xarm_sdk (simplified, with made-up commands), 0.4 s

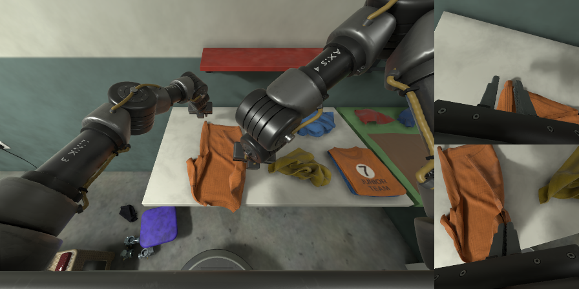R 439 -107 961, 42 -4 -91, -11 -99 0, 3. L 795 77 876, 57 0 -82, 0 -100 0, 28. Base. Head 0 49. Camera 128 0 1392, 66 0 -75, 0 -100 0
right.set_servo_cartesian([438.6, -106.7, 960.9, -179.7, -25.0, -6.2])
right.set_gripper_position(25)
left.set_servo_cartesian([795.0, 77.0, 876.2, -179.9, -34.5, 0.2])
left.set_gripper_position(219)
base.move(0.0, 0.0, 0.0)
head.move(-0.1, 48.7)

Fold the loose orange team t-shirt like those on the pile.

right.set_servo_cartesian([434.7, -119.3, 964.2, -180.2, -25.6, -6.5])
right.set_gripper_position(3)
left.set_servo_cartesian([795.1, 77.3, 875.9, -179.9, -34.5, 0.2])
base.move(0.1, 0.0, 0.0)
